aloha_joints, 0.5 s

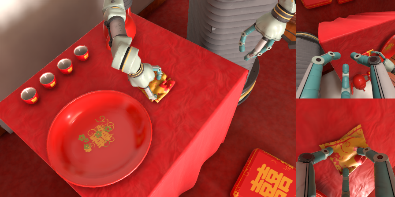R joints 84 57 -88 64 -113 118 82, 497 -430 25, -22 29 -93, 42 89 18, 70, tips 0 -44 146, 35 20 147, -38 22 146. L joints 94 14 -83 94 -110 85 28, 499 -90 143, 7 -42 -90, 88 -40 25, 30, tips 0 23 147, 20 -12 146, -20 -12 147. Torso joints 190. Camera 1092 -439 831, -55 -1 -83, 10 99 -7
[1.635, 0.249, -1.457, 1.633, -1.923, 1.483, 0.490, 0.21, 0.000, 0.023, 0.147, 0.020, -0.012, 0.146, -0.020, -0.012, 0.147, 1.458, 0.987, -1.532, 1.123, -1.972, 2.054, 1.427, 0.49, 0.000, -0.044, 0.146, 0.035, 0.020, 0.147, -0.038, 0.022, 0.146, 0.190]

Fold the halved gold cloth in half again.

[1.636, 0.249, -1.457, 1.632, -1.923, 1.483, 0.490, 0.21, 0.000, 0.023, 0.146, 0.020, -0.012, 0.146, -0.020, -0.012, 0.147, 1.456, 0.975, -1.528, 1.126, -1.971, 2.052, 1.442, 0.63, 0.000, -0.055, 0.146, 0.042, 0.024, 0.147, -0.050, 0.029, 0.146, 0.190]
